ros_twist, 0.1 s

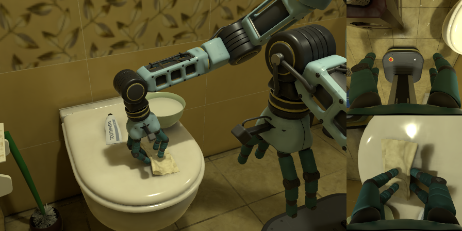R 426 -401 28, -20 0 -98, 98 -1 -20, 23, tips 18 -19 131, 19 20 131, -19 20 131, -19 -20 131. L 348 -12 232, 0 0 -100, 0 -100 0, 112, tips 19 66 131, 19 -66 131, -19 -66 131, -19 66 131. Camera 677 314 629, -34 -77 -54, -91 41 0

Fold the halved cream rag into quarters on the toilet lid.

right_twist: {linear: {x: 0.054, y: 0.006, z: 0.064}, angular: {x: -0.02, y: -0.41, z: -0.13}}
right_gripper: {position: 0.023}
right_thumb: {thumb_x: 0.000, thumb_y: 0.000, thumb_z: 0.000}
right_index: {index_x: 0.000, index_y: 0.000, index_z: 0.000}
right_middle: {middle_x: 0.000, middle_y: 0.000, middle_z: 0.000}
right_ring: {ring_x: 0.000, ring_y: 0.000, ring_z: 0.000}
left_twist: {linear: {x: 0.000, y: 0.000, z: 0.000}, angular: {x: 0.00, y: 0.00, z: 0.00}}
left_gripper: {position: 0.112}
left_thumb: {thumb_x: 0.000, thumb_y: 0.000, thumb_z: 0.000}
left_index: {index_x: 0.000, index_y: 0.000, index_z: 0.000}
left_middle: {middle_x: 0.000, middle_y: 0.000, middle_z: 0.000}
left_ring: {ring_x: 0.000, ring_y: 0.000, ring_z: 0.000}
